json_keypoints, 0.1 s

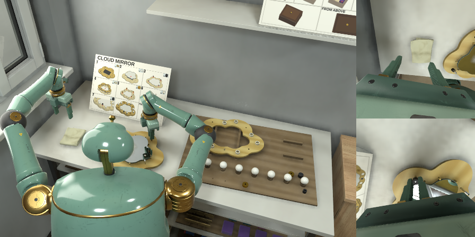R 602 -139 50, 0 0 -100, -96 -29 0, 14. L 674 269 142, 0 -1 -100, -46 -89 0, 70. Base. Camera -585 -162 1163, 76 -7 -65, -7 -100 2
{"right": {"points": [601.8, -138.8, 170.5, 618.0, -133.9, 50.4, 585.4, -143.9, 50.5]}, "left": {"points": [673.5, 270.2, 261.7, 652.8, 229.7, 141.9, 694.5, 309.2, 141.5]}, "base": [0.0, 0.0, 0.000]}

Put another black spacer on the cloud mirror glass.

{"right": {"points": [602.5, -138.8, 157.4, 611.6, -135.9, 37.4, 592.5, -141.8, 37.5]}, "left": {"points": [674.3, 270.0, 261.1, 653.6, 229.5, 141.3, 695.2, 309.1, 140.9]}, "base": [-0.2, 0.0, 0.000]}
